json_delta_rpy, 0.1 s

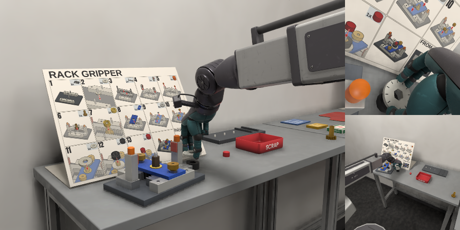R 722 -127 46, -1 -2 -100, 89 -45 0, 39, tips 15 20 122, 24 74 123, 6 74 123, -8 29 63, -17 31 57. Camera 166 489 280, 71 -69 -16, -70 -71 -1

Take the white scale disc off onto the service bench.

{"arm": {"position": {"x": -0.8, "y": -0.2, "z": -3.3}, "grip": 0.26}}
